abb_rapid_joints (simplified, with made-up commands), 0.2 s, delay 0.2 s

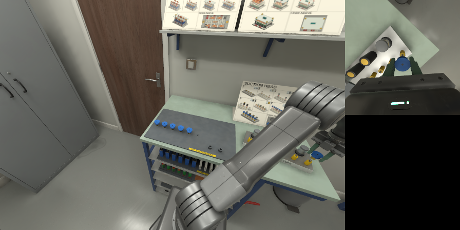R joints 43 55 49 0 76 3, 500 -499 988, 0 0 -100, -72 -69 0, 38. Torso joints 480. Base. Camera -88 28 1533, 73 28 -63, 36 -93 0
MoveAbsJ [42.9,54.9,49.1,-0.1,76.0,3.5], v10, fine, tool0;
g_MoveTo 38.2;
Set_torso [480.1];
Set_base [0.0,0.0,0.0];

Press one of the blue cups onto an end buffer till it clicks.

MoveAbsJ [42.9,56.2,50.3,-0.1,73.5,3.5], v60, fine, tool0;
g_MoveTo 29.7;
